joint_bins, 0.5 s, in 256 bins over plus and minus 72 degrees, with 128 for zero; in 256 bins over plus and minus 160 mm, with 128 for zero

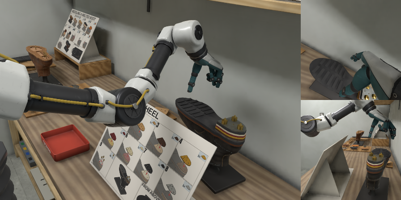R joints 50 42 66 10 -88 29, 526 -633 288, 0 0 -100, 62 -79 0, 96, tips 16 -12 123, 23 105 124, 6 107 125, -10 40 66, -21 39 60. Torso joints 405. Base. Camera -372 -540 658, 89 9 -44, 12 -99 4

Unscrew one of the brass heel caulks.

128 128 128 128 128 128 255 128 128 128 128 128 128 128 128 128 128 128 128 128 128 128 128 78 78 131
